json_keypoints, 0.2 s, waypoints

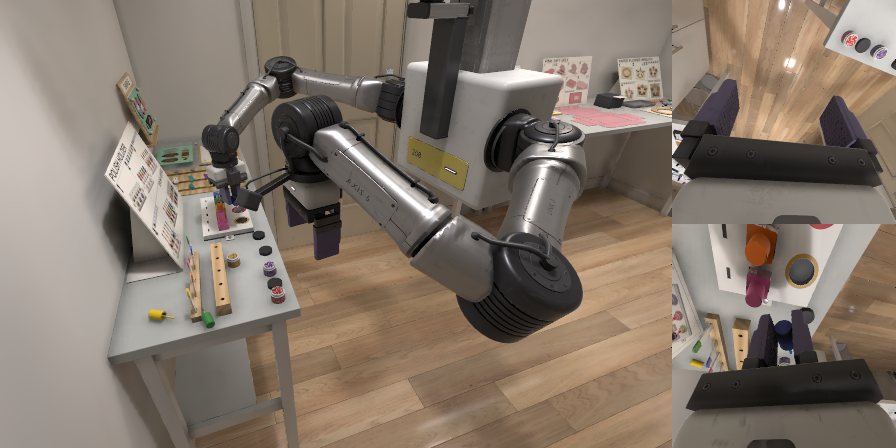R 520 -347 116, 0 2 -100, -96 -26 0, 20. L 494 165 286, 0 0 -100, 0 -100 0, 94. Base. Camera 686 600 601, -40 -74 -53, -88 47 0
{"right": {"points": [520.3, -349.8, 236.2, 539.2, -342.0, 116.3, 501.0, -352.5, 116.1]}, "left": {"points": [494.4, 164.7, 405.6, 494.4, 107.7, 285.6, 494.4, 221.7, 285.6]}, "base": [0.0, 0.0, 0.000]}

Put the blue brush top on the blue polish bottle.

{"right": {"points": [496.1, -390.2, 232.6, 529.6, -401.8, 116.9, 507.3, -423.6, 116.8]}, "left": {"points": [494.5, 164.5, 405.5, 494.5, 107.5, 285.5, 494.4, 221.5, 285.5]}, "base": [0.5, -0.1, 0.000]}
